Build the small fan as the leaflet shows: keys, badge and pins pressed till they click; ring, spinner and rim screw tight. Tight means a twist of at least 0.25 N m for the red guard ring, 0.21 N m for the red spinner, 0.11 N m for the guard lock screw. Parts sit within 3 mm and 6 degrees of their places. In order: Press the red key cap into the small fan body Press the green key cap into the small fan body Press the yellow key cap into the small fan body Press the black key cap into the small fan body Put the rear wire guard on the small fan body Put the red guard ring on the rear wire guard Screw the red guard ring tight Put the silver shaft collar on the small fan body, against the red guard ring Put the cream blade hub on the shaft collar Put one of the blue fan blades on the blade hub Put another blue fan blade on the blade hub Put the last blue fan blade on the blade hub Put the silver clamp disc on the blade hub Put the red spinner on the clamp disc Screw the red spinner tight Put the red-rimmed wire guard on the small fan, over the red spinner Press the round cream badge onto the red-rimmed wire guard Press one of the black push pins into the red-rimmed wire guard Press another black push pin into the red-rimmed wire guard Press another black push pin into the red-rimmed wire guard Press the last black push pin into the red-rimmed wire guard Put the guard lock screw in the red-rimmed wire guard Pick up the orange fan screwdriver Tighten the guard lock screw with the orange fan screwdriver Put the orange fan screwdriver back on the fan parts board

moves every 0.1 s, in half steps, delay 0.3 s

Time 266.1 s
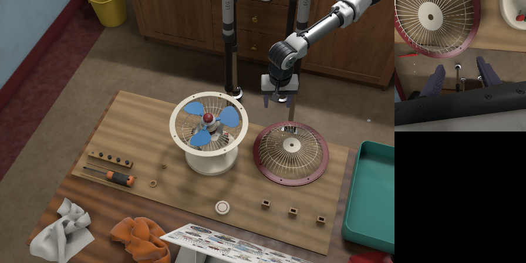C556 R542779462500600500400501506060e612712520

B498496502
B497496503
B497495504
B496495504
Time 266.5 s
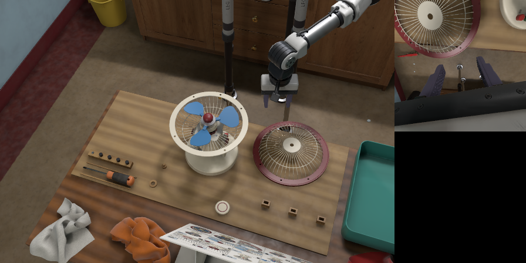C556 R542779463501600500400501505060e611712521

B495494504
B495493504
B495492505
B494492506
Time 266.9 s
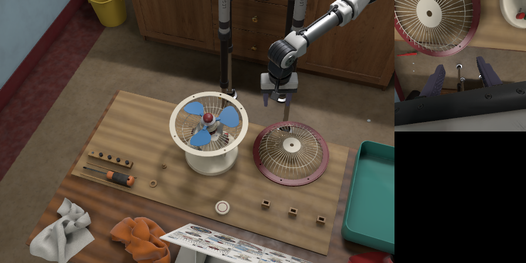C556 R542779465500600500400500504060e610712523

B494492506
B494492506
B494492506
B494491506
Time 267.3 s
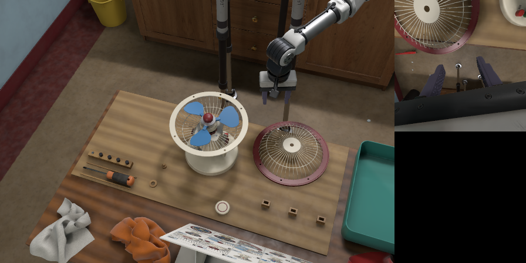C556 R541779468500600500400500502060e609712527

B493491506
B493491506
B494492506
B494492505
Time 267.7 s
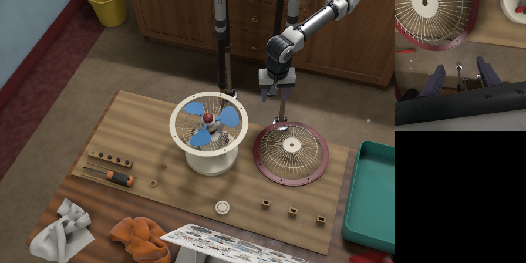C556 R541779470500600500400500500060e607712531

B494492505
B494492505
B495492506
B495493505
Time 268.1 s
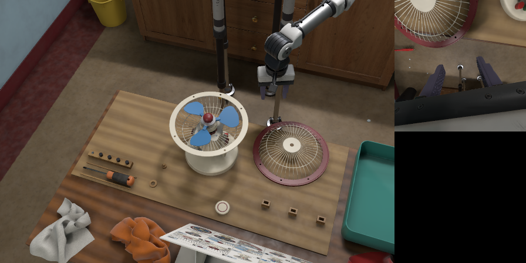C556 R540779473500600500400500499060e605712535

B495494504
B496494504
B496495504
B497496503
